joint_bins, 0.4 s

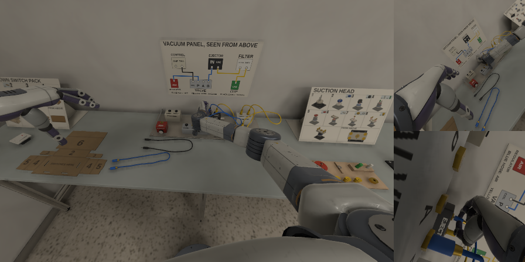R joints 61 17 -79 51 -17 -61 24, 792 -269 89, 39 -87 -31, 92 39 5, 0, tips 17 35 106, 18 56 108, 7 45 62, -10 43 56, -22 42 51. L joints 47 66 -13 129 87 -73 13, 456 221 378, 27 -22 -94, -72 60 -35, 96, tips 15 12 123, 21 -106 124, 4 -106 125, -13 -107 122, -28 -104 102. Torso joints 764. Base. Head -13 46. Camera 124 -18 617, 68 -16 -72, -23 -97 0

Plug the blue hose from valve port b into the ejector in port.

127 128 128 129 127 127 129 0 127 128 127 127 128 130 128 128 128 128 128 128 128 128 128 128 128 128 129 128 128 128 255 128 128 128 128 128 128 128 128 128 128 128 128 128 128 128 128 128 128 128 128 128
